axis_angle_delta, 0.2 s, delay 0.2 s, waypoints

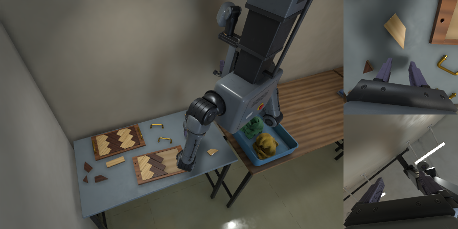R 267 -229 557, 17 13 98, -8 99 -12, 94. L 242 59 51, 0 1 -100, 53 85 1, 46. Camera -336 798 1305, 48 -46 -75, -66 -75 4

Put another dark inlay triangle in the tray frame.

right position: 0.0 0.0 0.0; rotation: -0.37 0.03 -0.93 0.2
left position: -0.6 -8.6 0.2; rotation: -0.05 0.00 -1.00 14.5; gripper: 4.3
